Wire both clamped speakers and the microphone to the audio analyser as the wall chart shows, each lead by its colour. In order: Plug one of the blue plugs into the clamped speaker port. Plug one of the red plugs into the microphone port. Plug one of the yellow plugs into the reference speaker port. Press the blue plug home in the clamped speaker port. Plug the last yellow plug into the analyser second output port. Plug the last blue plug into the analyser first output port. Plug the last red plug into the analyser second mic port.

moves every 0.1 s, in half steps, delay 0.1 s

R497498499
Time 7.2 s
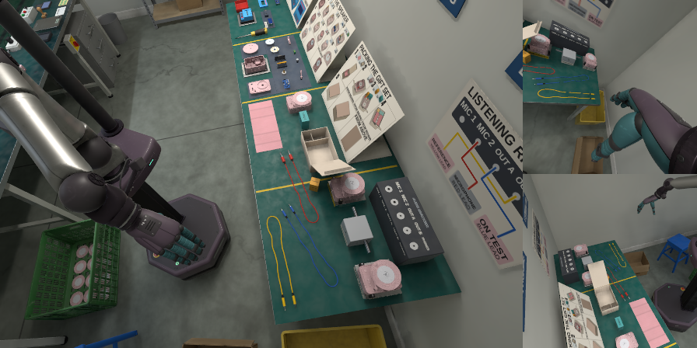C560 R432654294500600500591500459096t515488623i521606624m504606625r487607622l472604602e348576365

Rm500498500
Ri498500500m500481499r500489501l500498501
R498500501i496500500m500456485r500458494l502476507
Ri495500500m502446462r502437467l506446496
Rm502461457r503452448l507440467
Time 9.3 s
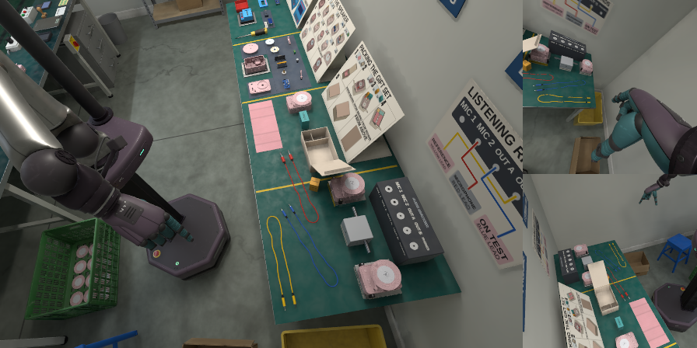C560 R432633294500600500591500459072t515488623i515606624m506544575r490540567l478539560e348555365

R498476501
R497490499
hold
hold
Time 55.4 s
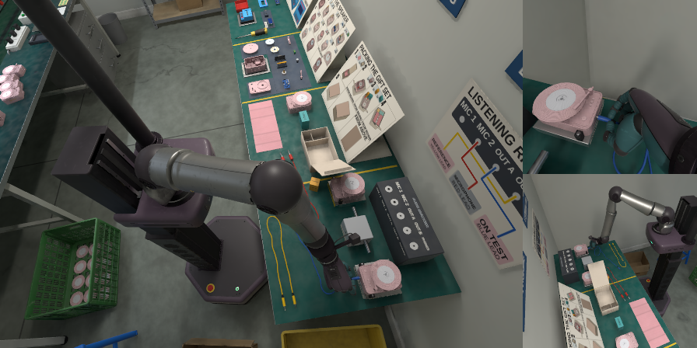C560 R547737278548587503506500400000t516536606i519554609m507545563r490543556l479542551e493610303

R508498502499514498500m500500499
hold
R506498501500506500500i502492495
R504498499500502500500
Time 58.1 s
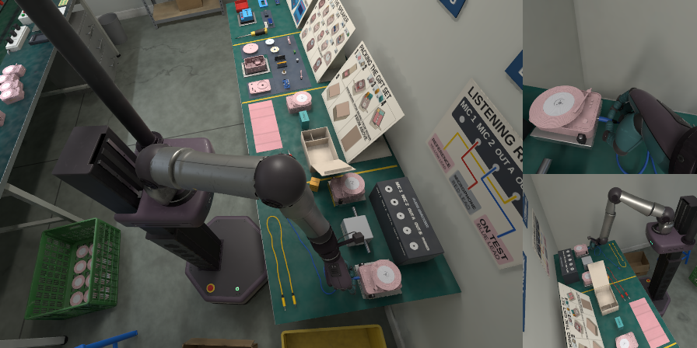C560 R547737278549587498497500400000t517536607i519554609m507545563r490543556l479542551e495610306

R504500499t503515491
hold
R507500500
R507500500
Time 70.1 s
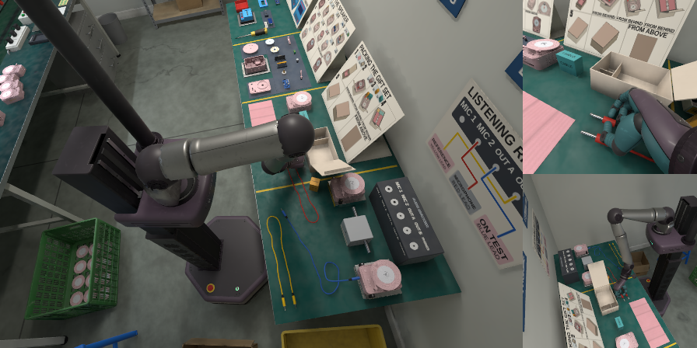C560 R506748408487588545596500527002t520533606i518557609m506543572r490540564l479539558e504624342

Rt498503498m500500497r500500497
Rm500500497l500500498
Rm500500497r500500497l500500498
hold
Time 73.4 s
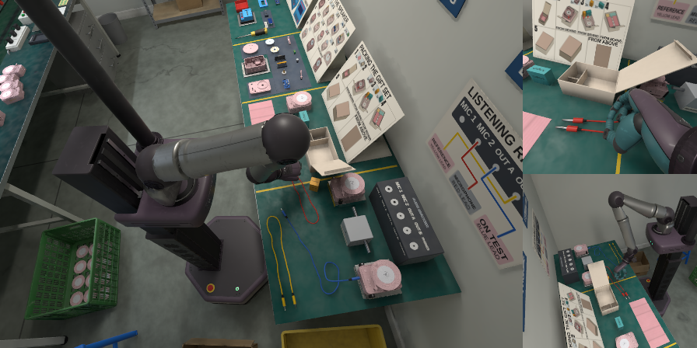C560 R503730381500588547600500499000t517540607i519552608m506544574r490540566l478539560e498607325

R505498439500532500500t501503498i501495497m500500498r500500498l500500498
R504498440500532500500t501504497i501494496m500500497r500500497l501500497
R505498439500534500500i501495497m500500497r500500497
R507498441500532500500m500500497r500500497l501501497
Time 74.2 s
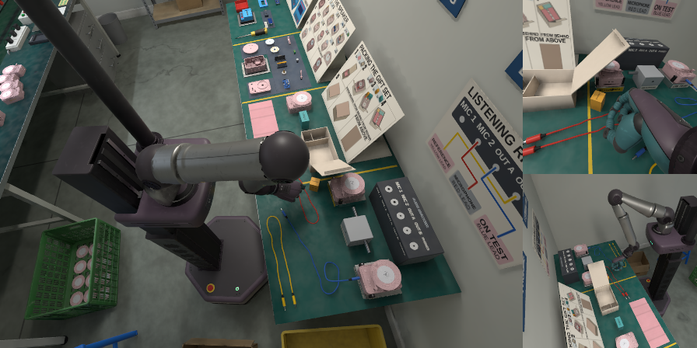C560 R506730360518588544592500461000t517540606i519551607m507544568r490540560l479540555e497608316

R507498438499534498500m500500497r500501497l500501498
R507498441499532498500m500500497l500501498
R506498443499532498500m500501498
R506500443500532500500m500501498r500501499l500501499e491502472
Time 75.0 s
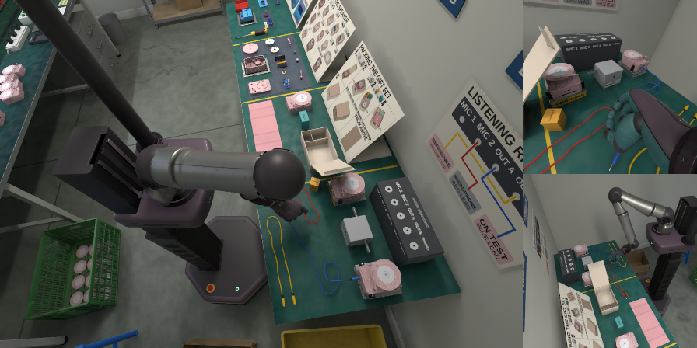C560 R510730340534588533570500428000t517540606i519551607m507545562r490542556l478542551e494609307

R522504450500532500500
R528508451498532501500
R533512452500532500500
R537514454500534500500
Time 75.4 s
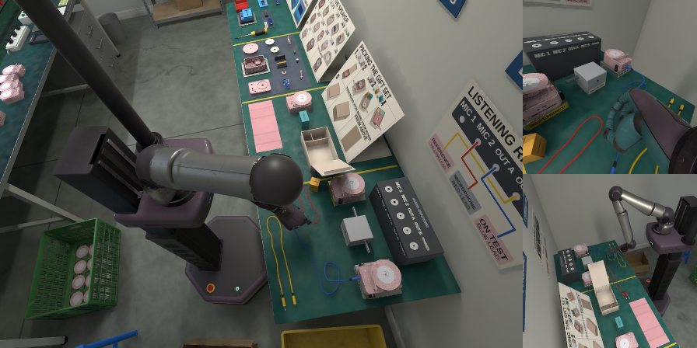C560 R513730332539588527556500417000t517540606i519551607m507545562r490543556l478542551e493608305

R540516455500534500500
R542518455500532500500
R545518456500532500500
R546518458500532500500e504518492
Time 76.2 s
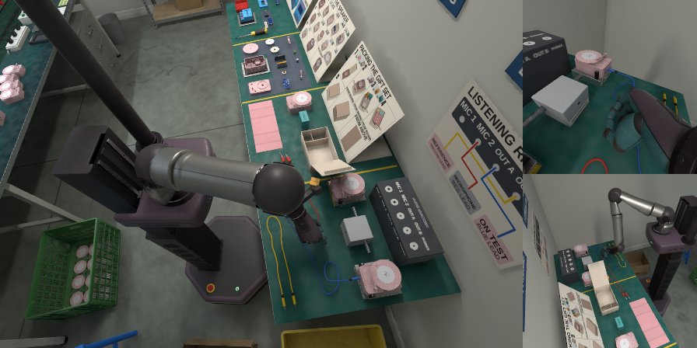C560 R529737316545588510522500402000t517540606i519551607m507545562r490543556l478542551e494612303

hold
R504500495
hold
R499498498
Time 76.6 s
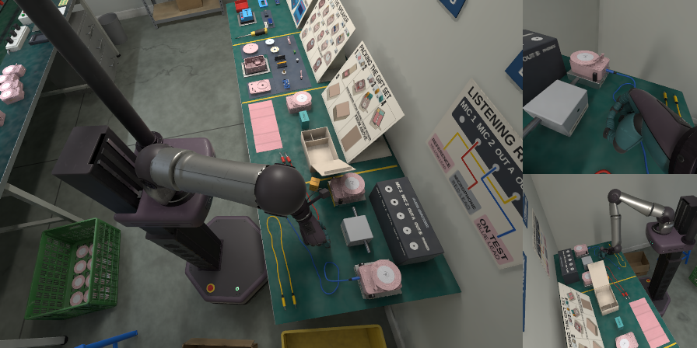C560 R531738314546589508516500401000t517540606i519551607m507545562r490543556l478542551e495613303

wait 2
R491494501i501496498m500500501r500500501l500500501
R482488505t500501499i500500499m500500504r500499504
R469480511499500503500t500498500i499504500m500499510r500498508l501499504
R458472516t500497500i499505500m500500508r500499506l501498505
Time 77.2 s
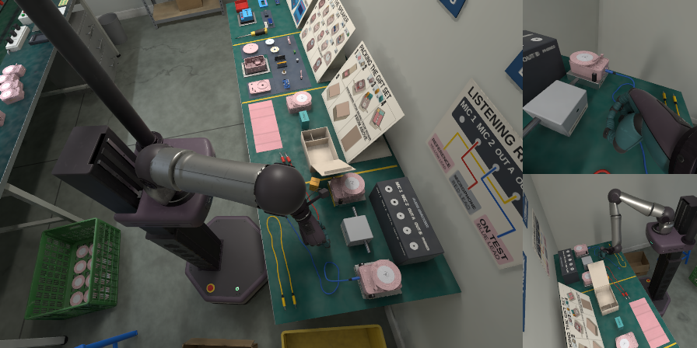C560 R531737314546588507516500401000t517540606i519551607m507545564r490542557l478542552e494613303

R449464521499498506500m500500503r500500503
R441460527497498507500m499500502r500500502
R437458534498498508500r500500502l500500502
R436462542498498508500
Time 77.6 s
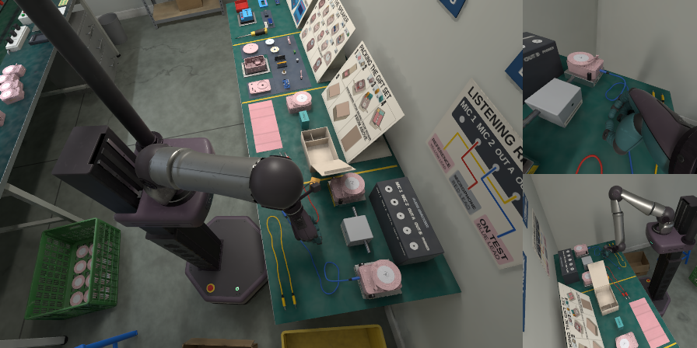C560 R522731318543590507517500401000t517537606i519556607m506544571r490541564l479540556e493607305

R439468549499496510500m500500502r500500501l500500502e496476524
R444476556499496510500r500499501
R452484565499496510500l500499501
R462492573498496508500
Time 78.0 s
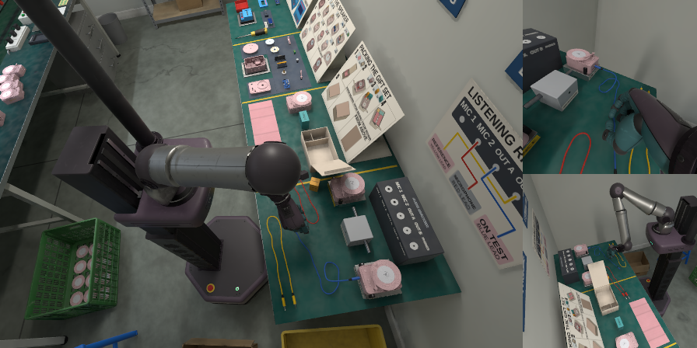C560 R512726326538592507519500402000t517537606i519556608m506544574r490541566l478540559e493602309

R467498577498496508500
R469500580497494507500
R469500580497494507500e521522553
R470498582499496506500
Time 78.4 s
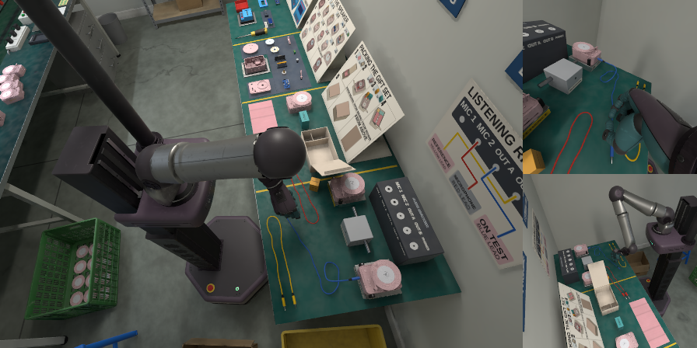C560 R506725339533594507521500402000t517537606i519557608m506544574r490540566l478539559e496604318

R473498582500496507500
R476496583499496506500
R477498582499496506500
R479498581499496506500
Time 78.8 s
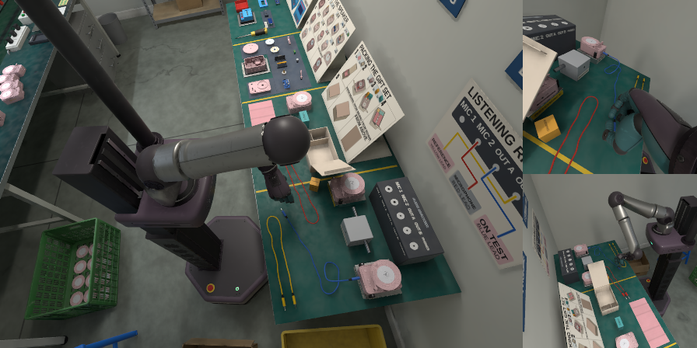C560 R501725354530595507524500403000t517537606i519557608m506544574r490540566l478539559e499608328

R482498581500496507500
R483500580498496508500e509522554
R483500580498496508500
R486502581498496511500
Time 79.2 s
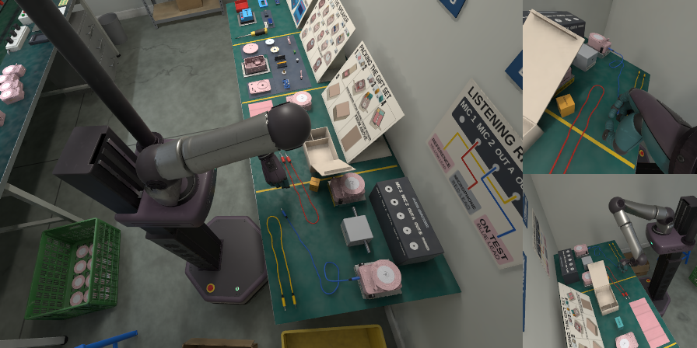C560 R498725368526596507526500403000t517537606i519557608m506544574r490540566l478539559e501611339

R492510582495498515500
R497520579494498520500
R502532575495500522500
R506542570495500522500e504558543
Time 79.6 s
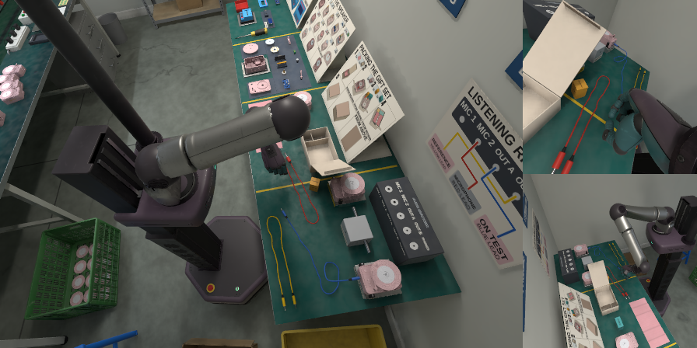C560 R496726383517598504527499404000t517537606i519557608m506544574r490540566l478539559e501616349

R508550567494500520500
R510554563494500520500
R513550556495500518500
R512544547497500514500
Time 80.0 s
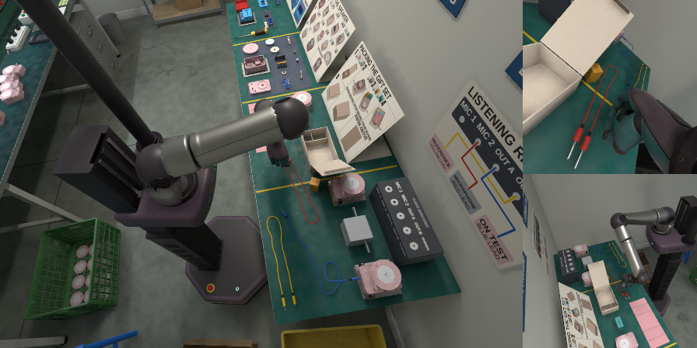C560 R497735395504600500527499404000t517537606i519557608m506544574r490540566l478539559e502626357

R510532534498500511500
R506524524498500508500
hold
R499506506
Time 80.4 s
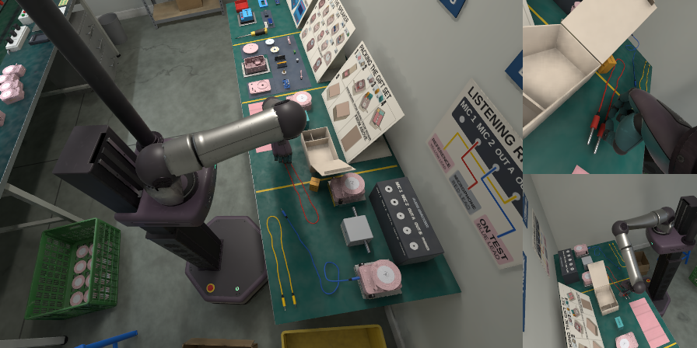C560 R499742403495600498527499404000t517537606i519557608m506544574r490540566l478539559e501634363

hold
hold
hold
R497506502
R496514505
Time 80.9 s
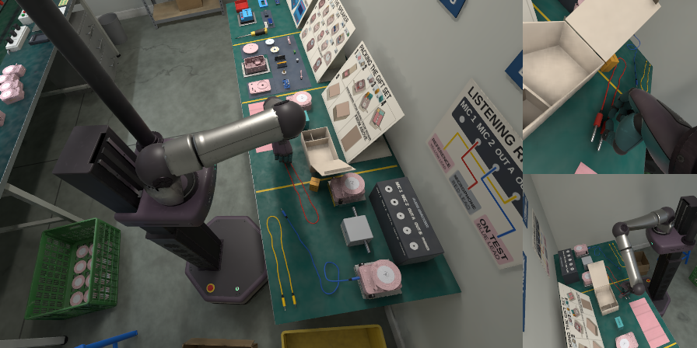C560 R499743403495600498527500404000t517537606i519557608m506544574r490540566l478539559e501635363

R493520504
R494520502
R494518499
R494516499
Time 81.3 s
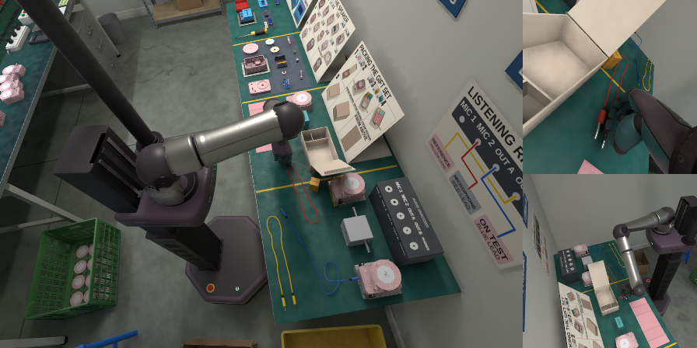C560 R499746404495600498527499404000t517537606i519557608m506544574r490540566l478539559e500637365

R493512497
R489508495
R486504493t500500501
R483502492
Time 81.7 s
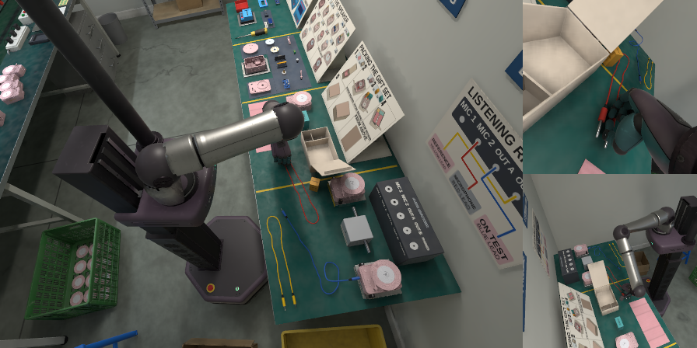C560 R498748404495600498527500404000t518537606i519556608m506544574r490540566l478539559e500639365

R480500492
R480498492
R478498493
R478498493
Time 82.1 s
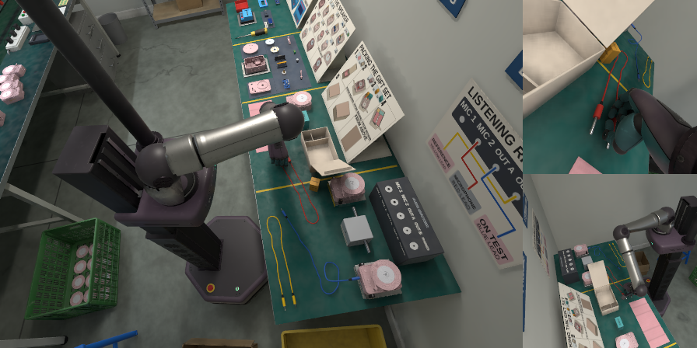C560 R495748403495600498527500404000t518537607i519556608m506544574r490540566l478539559e500639365

R480498494
R481498496
R482498495
R485498495
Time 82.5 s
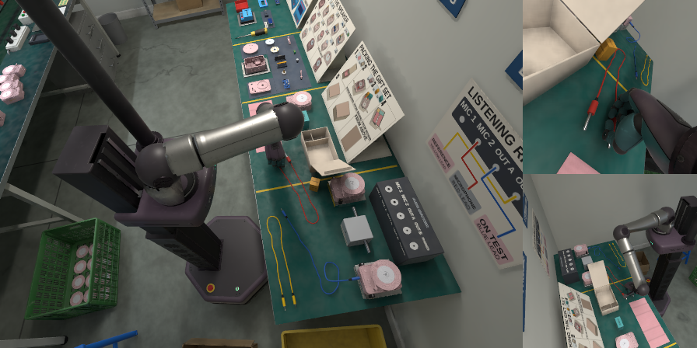C560 R491748402495600498527500404000t518537607i519557608m506544574r490540566l478539559e500639365

R491492497
R496484498
R499470498
R502462499502498499500
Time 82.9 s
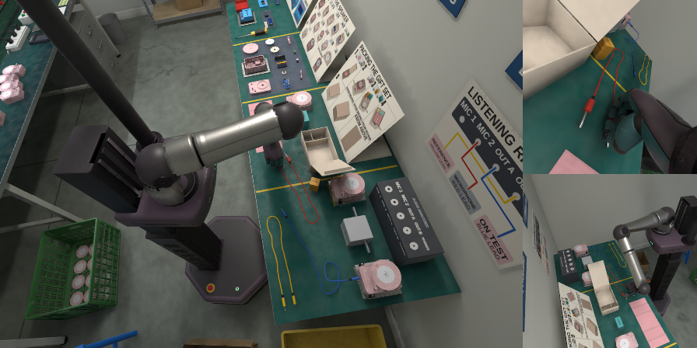C560 R490747402495600498527500404000t518537607i519556608m506544574r490540566l478539559e500638365

R504464499503492498500
R506472498506484498500
R506484498508474497500
R504492499511468495500t500498500i500502501e503482486
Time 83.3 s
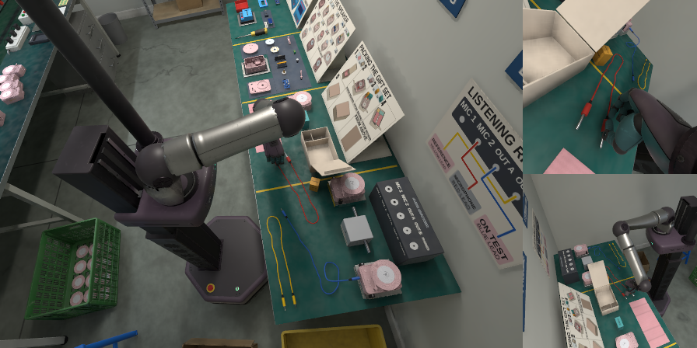C560 R491741402496600500533502406000t518537607i519556608m506544574r490540566l478539559e501633364

R503496498513464494500
R503498498514460493500t500496500i499504500
R507498496513460491500
R508498497513460491500t500495500i499505500
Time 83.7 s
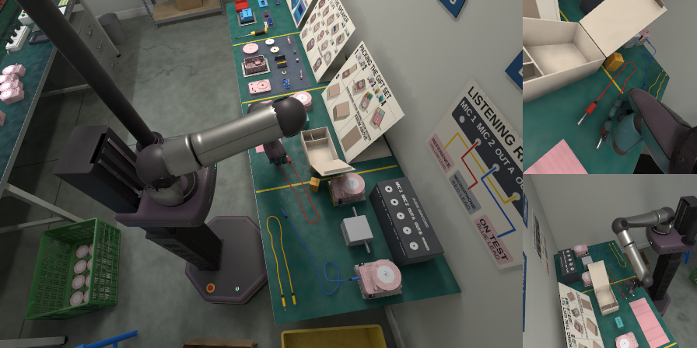C560 R493741402499600508556507417003t518534607i518560608m506544574r490540566l478539559e501628361

R508498497514460493500t500497500
R506498498514460493500t500496501i500504500
R506498498514460493500t500497500
R506498498514460493500t500496500i500504499
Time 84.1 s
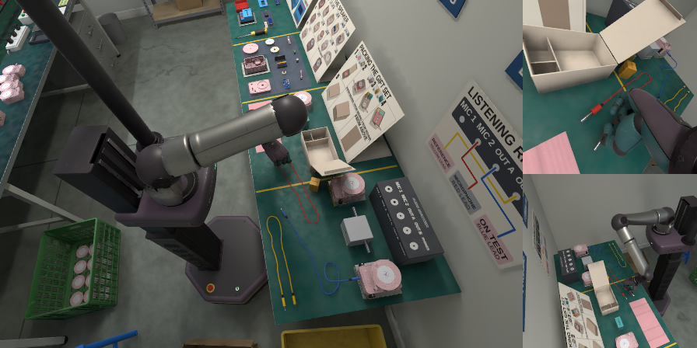C560 R494741402500599515572510432010t517530607i518565608m506544574r490540566l478539559e501625358

R509498499514460493500i499503500
R506500498514460493500
R507500500513462491500
R509500499513462491500e505494468
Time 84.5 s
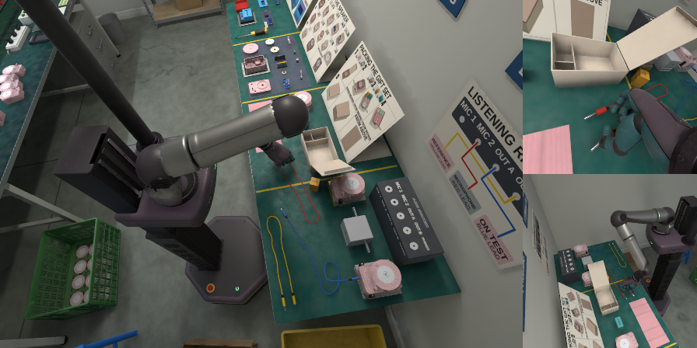C560 R496741403500597524587512452014t518527607i517568608m506544574r490540566l478539559e502622355

R510498501514460493500
R511500498514460493500
R512498500514460493500
R511500498514460493500
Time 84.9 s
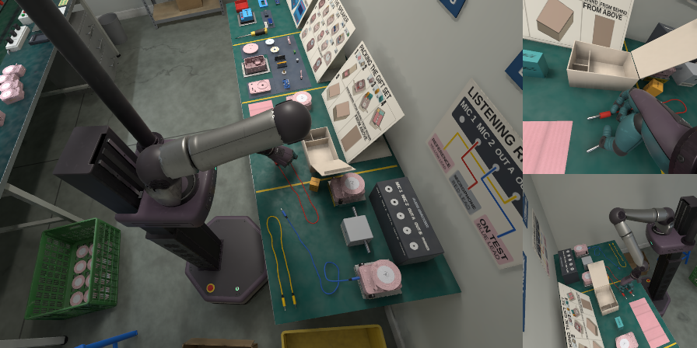C560 R498741403497595532597510478014t518527607i517568608m506544574r490540566l478539559e502620347

R512498500514460493500
R512498500514460493500
R512498500514462493500
R512500500514462493500
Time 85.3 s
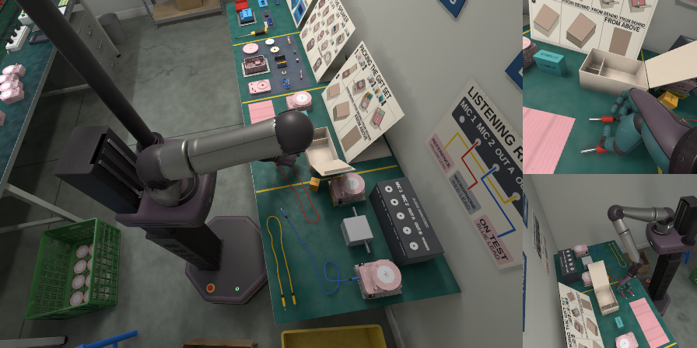C560 R500741404493592538600507500014t518527607i517568608m506544574r490540566l478539559e503620341

R513500501514460493500
R513500501513460494500
R510500501511466495500
R507500500509474496500
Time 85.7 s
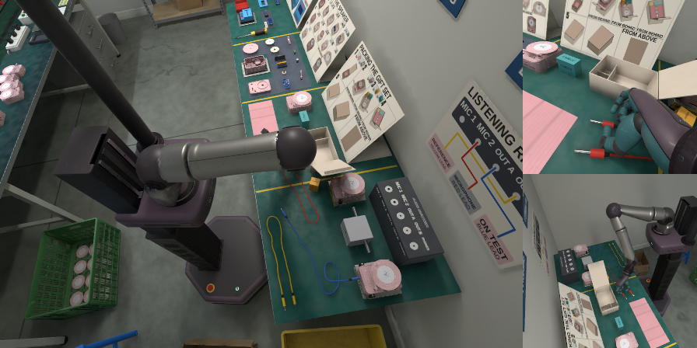C560 R502741405487590542597503524014t518527607i517568608m506544574r490540566l478539559e503622331

hold
R499498498503494498500
hold
R499498498
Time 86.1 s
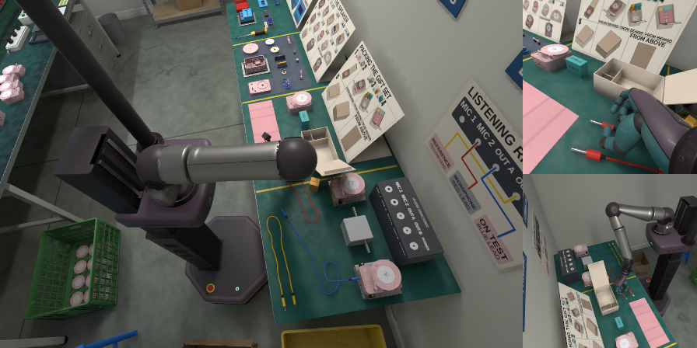C560 R503741405485588544595500533014t518527607i517568608m506544574r490540566l478539559e503623325

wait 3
R499502498
R498508497
R498516497497500499500
R498520497
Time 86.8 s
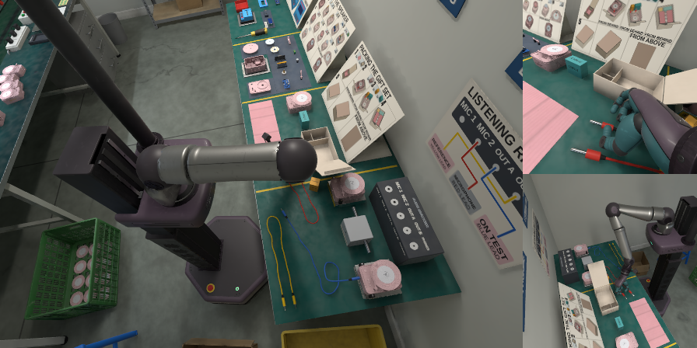C560 R503742405485588544595500533014t518527607i517568608m506544574r490540566l478539559e503624325

R497520499496500498500
R496522498496502498500
R496522498496502498500
R496522498496502498500
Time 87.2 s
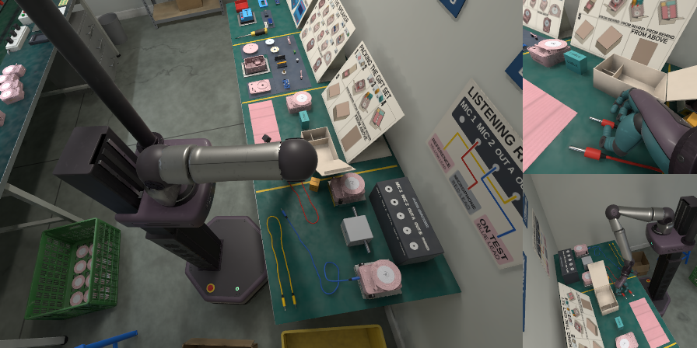C560 R503745405485589542595500532014t518527607i517568608m506544574r490540566l478539559e504627327

R499518498
R497514499497500499500
hold
hold
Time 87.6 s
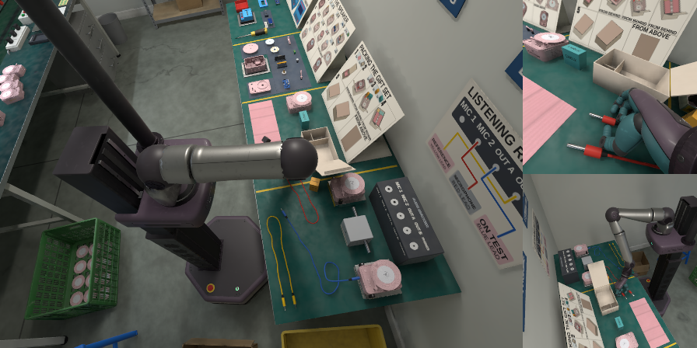C560 R503749404487590541595500532014t518527607i517568608m506544574r490540566l478539559e504630329

hold
hold
hold
hold
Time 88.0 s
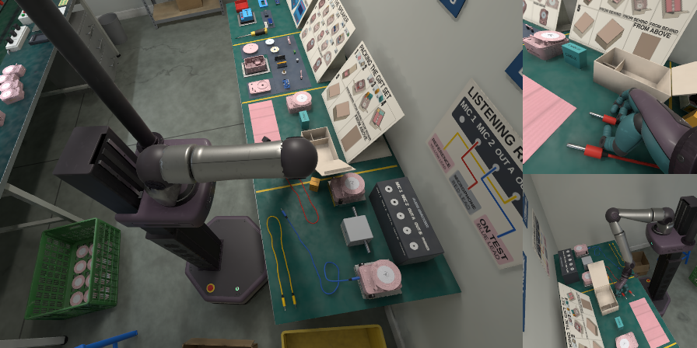C560 R503749404486591540595500532014t518527607i517568608m506544574r490540566l478539559e504630330

hold
Rt500501500i500498500
Rt500505500i501495500
Ri501495500
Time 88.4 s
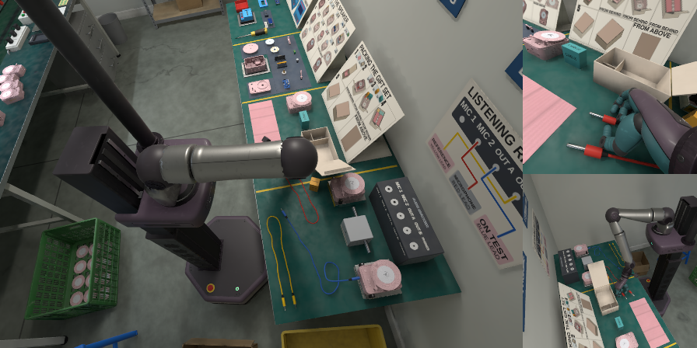C560 R503749404486591540595500532014t518527607i517568608m506544574r490540566l478539559e504630330

Ri501495500
Ri500495500
Rt500501500i500495500
Rt500502500i500495500
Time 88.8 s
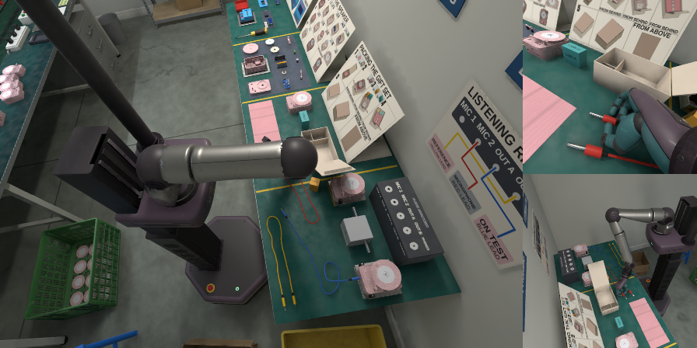C560 R503749404486591540595500532006t518532607i518561608m506544574r490540566l478539559e504630330

Rt500503500i501494500
Rt500500499i500499499
Rt500501498i500497498m500500499r500500499
Rt501504497i501496497m500500497r500500497l501500497
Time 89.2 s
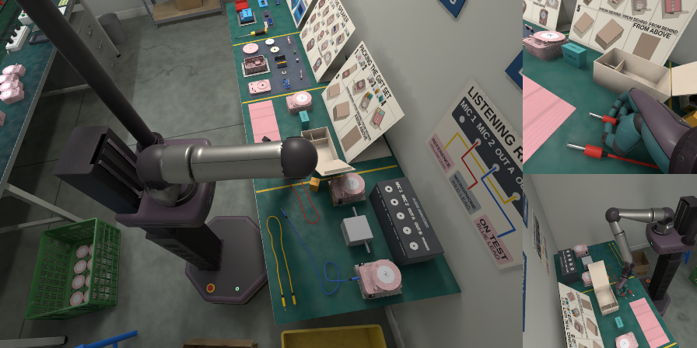C560 R503749404486591540595500532004t517532607i518558608m506544574r490540566l478539559e504630330

hold
Rt500505499i501495498m500500497r500500497
Rm500500497r500500497l501501498
Rt500504498m500500497l501501498
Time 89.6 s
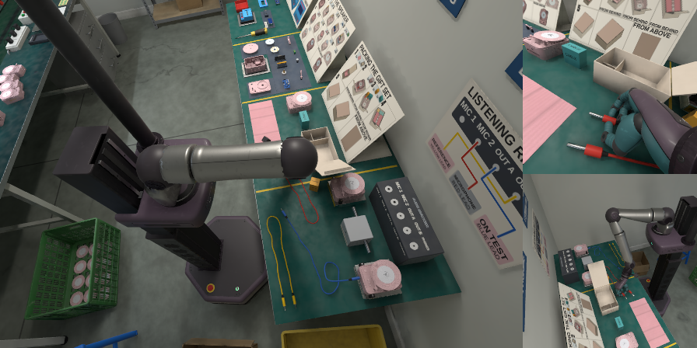C560 R503749404486591540595500532002t518534606i519557608m506544571r490540563l479539556e504630330

Ri501495497m500500497r500500497l500500498
Rm500500497l500500498
Rm500500497r500501497l500500498
hold
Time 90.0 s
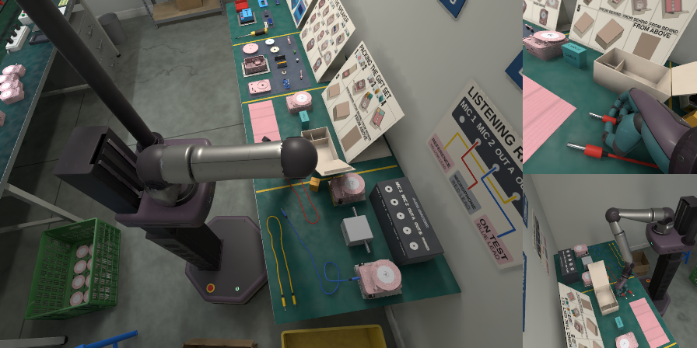C560 R503749404486591540595500532002t518534606i519557608m506544566r490540559l479540553e504630330

R498496497t500506497i501493496m500500497r500501498l500501498
R498490497m500501498r500501498
R499480498m500501498l500501499
R497470499t501506497r500502499
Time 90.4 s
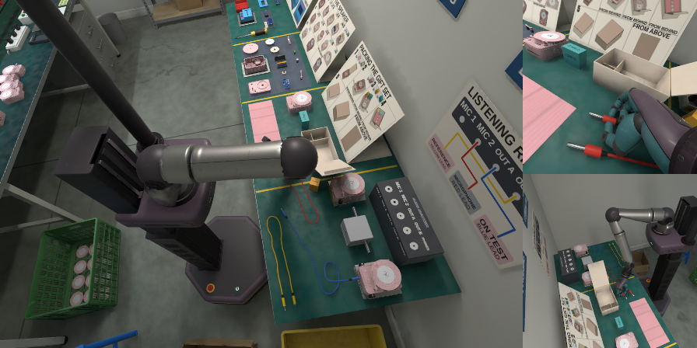C560 R503749404486591540595500532002t518534606i518557608m506545563r490541557l478541551e504629330

R497460499500502500500
R496454498500506500500e495460496
R497452495500514500500
R496454491500520500500
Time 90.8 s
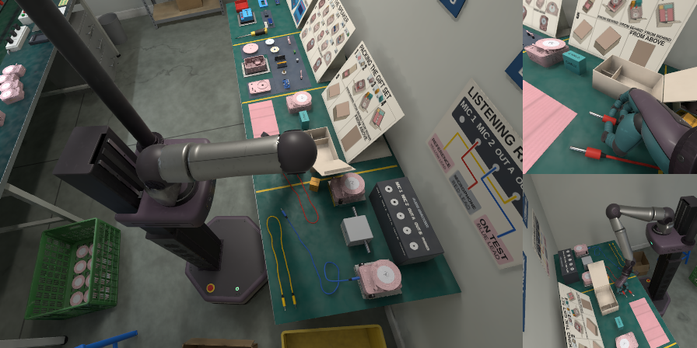C560 R503742404487591540596500530002t518534606i518557608m506545563r490543556l478541551e504623330

R496458486500526500500
R496460483500528500500
R495462477500528500500
R495462470499528498500
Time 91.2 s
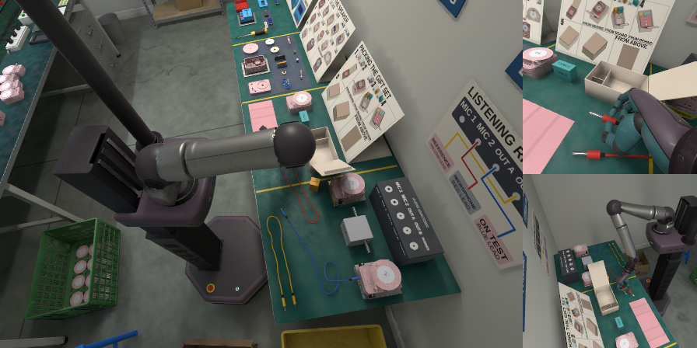C560 R502735402493591542599500515002t518534606i518557608m506545563r490543556l478541551e503617331

R494464466499528498500
R494468461500528500500
R494472458500528500500
R495474453500528500500
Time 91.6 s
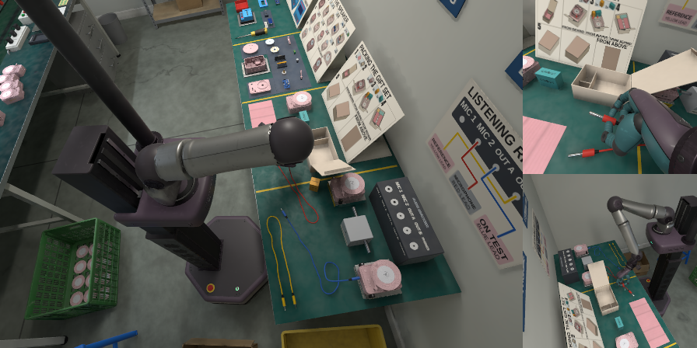C560 R502729396501591542600500498002t518534606i518557608m506545563r490543556l478541551e501612330

R495478453500526500500
R496482457500522500500
R496488464500516500500
R497492473500512500500
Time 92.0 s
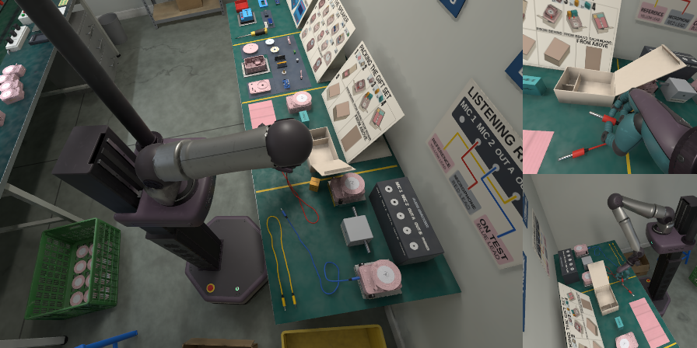C560 R502725389507591542598500483002t518534606i518557608m506545563r490543556l478541551e500610327

R497496481499508498500
hold
hold
hold
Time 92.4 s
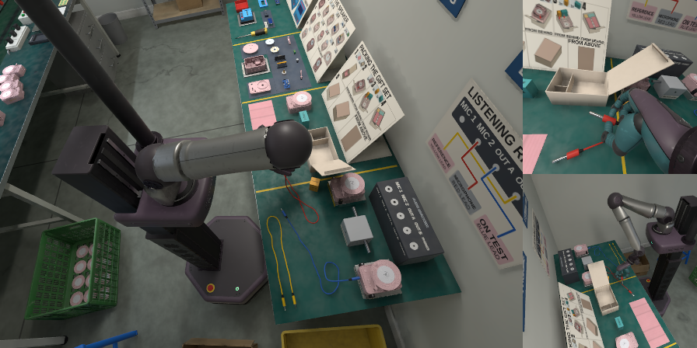C560 R502725386509591541598500478002t518534606i518557608m506545563r490543556l478541551e500609325

R499498491500504500500
R501498480500508500500
R502498467500514500500
R503500457500518500500e496506469
R505500446500524500500
